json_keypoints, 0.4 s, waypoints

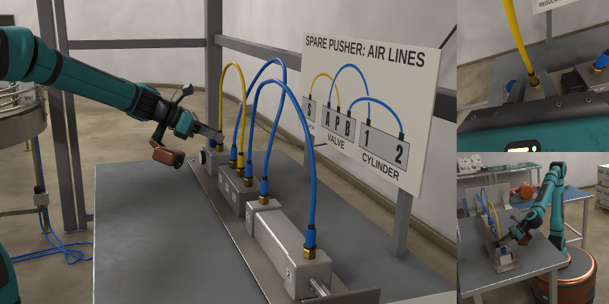R 494 435 115, 88 14 -45, 16 -99 0, 32. Camera 467 -728 452, 4 95 -31, 100 -5 1
{"arm": {"points": [388.2, 418.0, 169.2, 489.8, 460.0, 114.8, 497.8, 409.1, 114.8]}}

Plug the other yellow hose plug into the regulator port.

{"arm": {"points": [343.1, 410.0, 188.0, 444.0, 457.7, 134.2, 454.1, 397.0, 134.5]}}
